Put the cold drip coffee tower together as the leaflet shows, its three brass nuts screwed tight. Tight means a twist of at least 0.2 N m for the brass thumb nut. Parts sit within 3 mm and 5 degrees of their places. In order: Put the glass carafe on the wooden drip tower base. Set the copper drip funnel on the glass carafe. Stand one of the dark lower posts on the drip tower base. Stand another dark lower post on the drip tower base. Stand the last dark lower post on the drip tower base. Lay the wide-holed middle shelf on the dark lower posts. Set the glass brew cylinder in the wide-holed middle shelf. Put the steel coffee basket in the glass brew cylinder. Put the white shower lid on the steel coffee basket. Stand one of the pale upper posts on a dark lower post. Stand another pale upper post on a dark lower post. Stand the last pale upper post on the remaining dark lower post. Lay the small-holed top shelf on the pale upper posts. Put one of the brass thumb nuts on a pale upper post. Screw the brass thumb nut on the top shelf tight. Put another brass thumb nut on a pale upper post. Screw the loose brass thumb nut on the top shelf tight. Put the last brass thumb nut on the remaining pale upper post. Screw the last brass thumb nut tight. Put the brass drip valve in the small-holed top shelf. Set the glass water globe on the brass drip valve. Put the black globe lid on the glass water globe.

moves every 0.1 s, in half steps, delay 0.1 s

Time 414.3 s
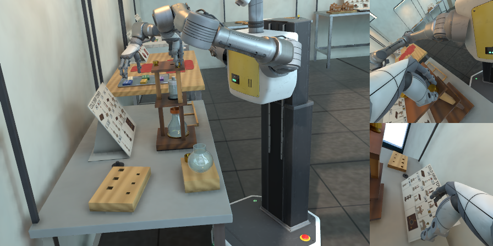C520 R427601719500600500436500423089t510499633i526604635m507604635r489544571e511570790 L488579654500600500478500402016t516466634i526434635m506433635r489456569e512533549

L501504499500536500500t502478493r500500497
L503504500500558500500t502475491i498514495m500512495r500500497
L503504500499578501500t503472489i497515494m500514494r500499497e457546565
L503504500497590500500t503470488i497516494r500499497
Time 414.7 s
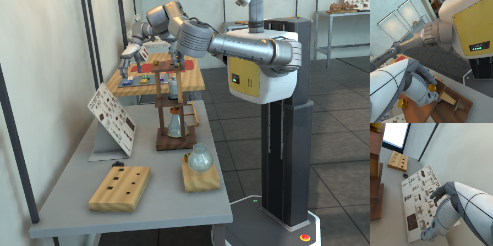C520 R427601719500600500436500423089t510499633i526604635m507604635r489544571e511570790 L488579654499600501448501414016t516466634i526435635m506433635r489456565e507540554

L504504502499586499500t503471488r500499497e462530588
L504504502499572499500t503471488
L506502500499544501500t502471488r500499498
L506502500499518501500t502472489
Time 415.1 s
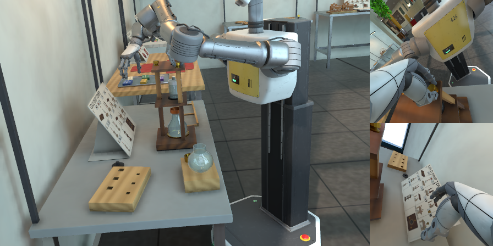C520 R427601719500600500436500423089t510499633i526604635m507604635r489544571e511570790 L488579654500600501411500454015t516465633i526435635m506433635r489455561e500546569

Lt502472489r500498499
Lt502472489
Lt502471489
L503500500500496500500t501485495i499508497m500507497
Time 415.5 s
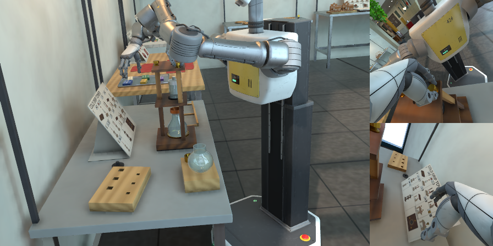C520 R427601719500600500436500423089t510499633i526604635m507604635r489544571e511570790 L488579654500600501410500456015t516466633i526435635m506433635r489453560e500547571

L503498500500482500500t500500499i500501500m500501500r500501500
L504496499500464500500t500501500i500499500m500499500e509488472
L504496499500446500500
L504498499500444500500t500499500i499499500m500499500
